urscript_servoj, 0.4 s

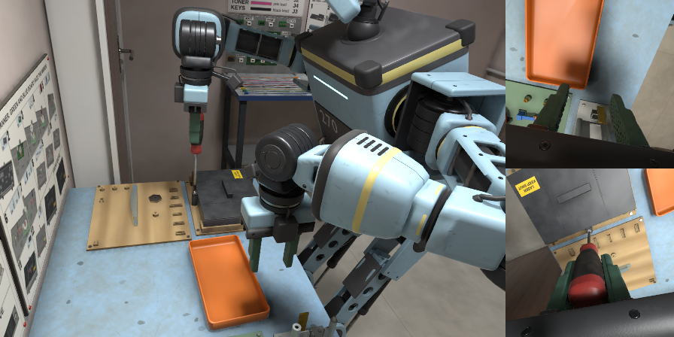R joints 124 15 -86 94 -81 95 -90, 470 -15 1048, 2 0 -100, 18 98 0, 29. L joints 113 71 -88 126 -90 91 -35, 392 320 959, 0 0 -100, -100 1 0, 50. Torso joints 430. Base. Camera 599 758 1399, -30 -82 -48, -95 29 9
servoj([2.1640, 0.2622, -1.5077, 1.6345, -1.4152, 1.6644, -1.5791]) # right
rq_move(188) # right
servoj([1.9744, 1.2385, -1.5376, 2.2068, -1.5627, 1.5884, -0.6174]) # left
rq_move(138) # left
set_torso([0.430])
set_base([0.000, 0.000, 0.0000])

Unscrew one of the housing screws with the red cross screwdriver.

servoj([2.2079, 0.2657, -1.5591, 1.6274, -1.3659, 1.6295, -0.6270]) # right
rq_move(255) # right
servoj([1.9770, 1.2382, -1.5359, 2.2074, -1.5608, 1.5903, -0.6167]) # left
